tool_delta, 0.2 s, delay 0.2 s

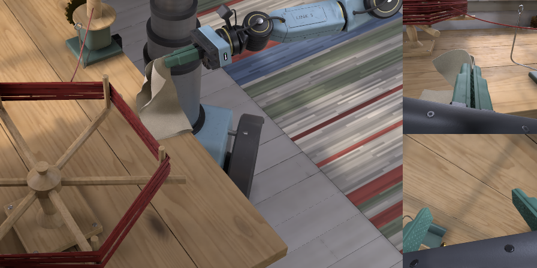R -465 836 1084, 0 100 0, -98 0 21, 110. L -30 958 1084, -90 8 -42, -39 23 89, 2. Camera 1067, 3 74 67, 100 -4 0

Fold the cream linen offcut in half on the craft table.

R500500500 L491545507502482554498
